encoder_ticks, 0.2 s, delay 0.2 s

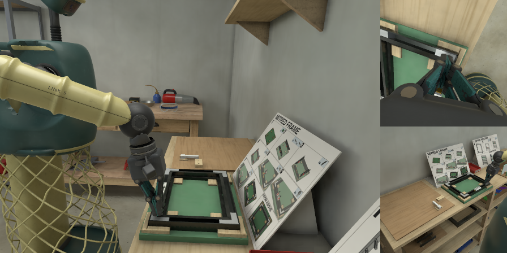R joints 147 71 17 112 -87 -57 -65, 659 -523 932, 21 2 -98, -97 -10 -21, 0. Torso joints 653. Camera 814 -1078 1294, -13 96 -25, 99 14 3
3716,2852,2243,3321,1063,1404,1310,0,653

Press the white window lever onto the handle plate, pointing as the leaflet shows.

3703,2847,2241,3320,1056,1418,1315,0,653
